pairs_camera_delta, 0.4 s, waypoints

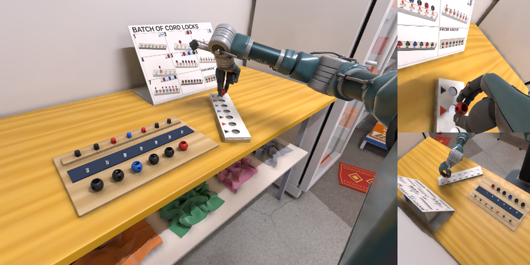R 90 -162 830, -5 85 53, 40 -47 78, 18, tips 15 29 125, 24 61 125, 6 63 125, -10 42 58, -22 41 53. Base. Camera 367, 4 -84 -53

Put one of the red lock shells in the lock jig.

position x=+2 y=+5 z=+8 rotation rx=+0.2 ry=+0.4 rz=+0.3 grip=-15 thumb thumb_x=+0 thumb_y=+8 thumb_z=-1 index index_x=-1 index_y=-4 index_z=-1 middle middle_x=+1 middle_y=-4 middle_z=-1 ring ring_x=+0 ring_y=+0 ring_z=+0 little little_x=+0 little_y=+0 little_z=+0 | base forward=+0 left=+0 turn_left=+0.0
